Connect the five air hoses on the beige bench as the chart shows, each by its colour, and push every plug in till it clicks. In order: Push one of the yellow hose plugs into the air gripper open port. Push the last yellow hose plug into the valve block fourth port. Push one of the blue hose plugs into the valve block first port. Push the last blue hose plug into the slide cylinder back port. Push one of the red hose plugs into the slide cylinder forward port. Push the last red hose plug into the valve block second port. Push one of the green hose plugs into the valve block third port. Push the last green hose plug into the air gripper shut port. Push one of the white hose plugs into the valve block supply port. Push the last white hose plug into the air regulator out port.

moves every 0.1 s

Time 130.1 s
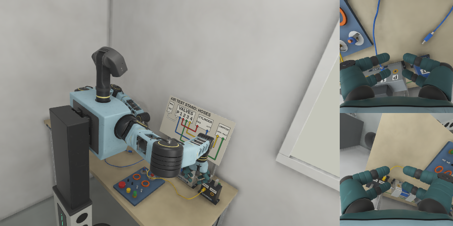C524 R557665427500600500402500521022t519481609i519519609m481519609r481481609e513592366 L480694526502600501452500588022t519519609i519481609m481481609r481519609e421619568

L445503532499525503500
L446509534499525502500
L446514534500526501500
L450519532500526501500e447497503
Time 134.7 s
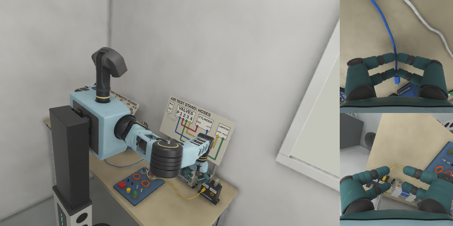C524 R557665427500600500402500521022t519481609i519519609m481519609r481481609e513593366 L452715545500600500502500600000t519507610i519491610m481493610r481508610e392622572

hold
hold
hold
L499490499500499500500
L499479497500497500500
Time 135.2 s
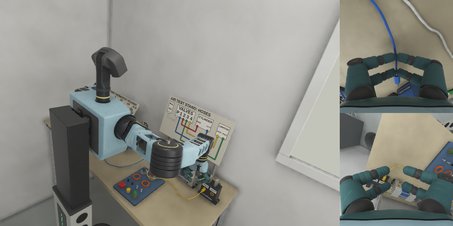C524 R557665427500600500402500521022t519481609i519519609m481519609r481481609e513593366 L452714545500600500502500600000t519507610i519491610m481493610r481508610e391622572

L499463495500495500500
L499452494500493500500
L500444492500491500500
L501440491500490500500i500505497e491476501
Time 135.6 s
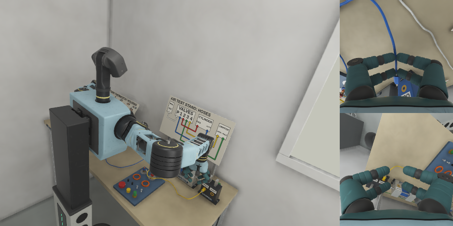C524 R557665427500600500402500521022t519481609i519519609m481519609r481481609e513593366 L453702543500600500496500600000t519507610i519491610m481493610r481508610e388617573

L502438490500487500500r500495497
L503437489500484500500t500496497m500505496r500495496
L504437488500482501500i500506496
L505438487500480501500
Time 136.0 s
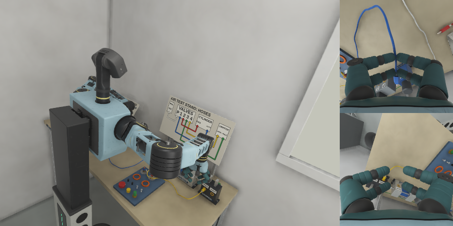C524 R557665427500600500402500521022t519481609i519519609m481519609r481481609e513594366 L454682540501600500481500598000t519507610i519491610m481493610r481508610e386610573

L508439486499480501500e511473500
L509441485499480501500
L509448486499482500500
L508459488499486500500
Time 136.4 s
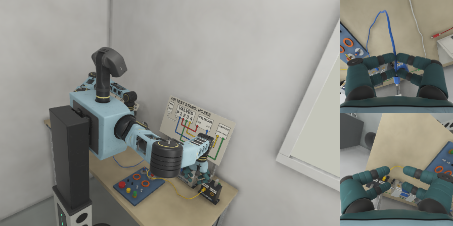C524 R557665427500600500402500521022t519481609i519519609m481519609r481481609e513593367 L456664536500600500461500592000t519507610i519491610m481493610r481508610e389602573

L505473492500491500500
hold
hold
L499498499499499500500t500497498i500505497m500504497r500496497
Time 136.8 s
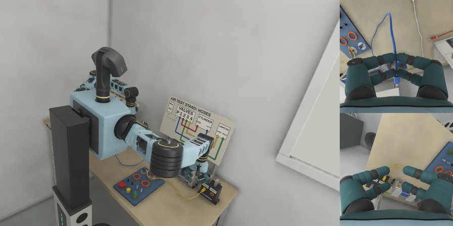C524 R557665427500600500402500521022t519481609i519519609m481519609r481481609e513593367 L458658534500600500454500589000t519507610i519491610m481493610r481508610e392599572

Li500504498
hold
hold
hold
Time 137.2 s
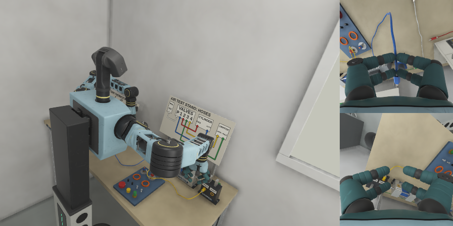C524 R557665427500600500402500521022t519481609i519519609m481519609r481481609e513593366 L458658534500600500453500588000t519507610i519491610m481493610r481508610e391599572

B500499500
B501497500
B501495500
B501494500
